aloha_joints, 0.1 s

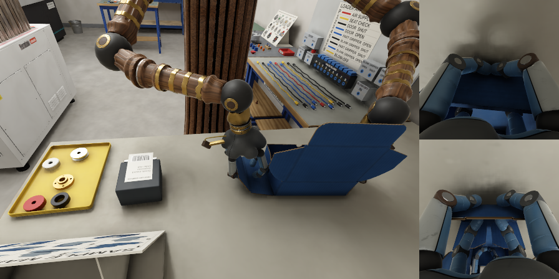R joints 33 51 -91 92 59 -77 -73, 639 20 41, 1 27 -96, -67 72 19, 45, tips 0 -33 179, 32 0 179, 0 32 179, -32 0 179. L joints 53 71 -111 85 74 -71 -96, 666 341 10, -6 0 -100, 70 71 -4, 10, tips 0 16 170, 12 6 168, -2 -14 169, -13 -4 169. Torso joints 500. Base. Camera 1075 -182 549, -76 12 -64, 10 99 6
[0.923, 1.238, -1.939, 1.488, 1.284, -1.246, -1.678, 0.05, 0.000, 0.016, 0.170, 0.012, 0.006, 0.168, -0.002, -0.014, 0.169, -0.013, -0.004, 0.169, 0.575, 0.899, -1.595, 1.610, 1.023, -1.336, -1.273, 0.23, 0.000, -0.033, 0.179, 0.032, 0.000, 0.179, 0.000, 0.032, 0.179, -0.032, 0.000, 0.179, 0.500, 0.000, 0.000, 0.000]

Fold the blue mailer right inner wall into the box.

[0.916, 1.226, -1.946, 1.467, 1.284, -1.238, -1.692, 0.00, 0.000, 0.012, 0.168, 0.004, 0.000, 0.164, -0.001, -0.003, 0.163, -0.003, 0.000, 0.163, 0.510, 0.934, -1.553, 1.626, 1.033, -1.389, -1.212, 0.25, 0.000, -0.036, 0.179, 0.035, 0.000, 0.179, 0.000, 0.034, 0.179, -0.034, 0.000, 0.179, 0.499, 0.000, 0.000, 0.000]
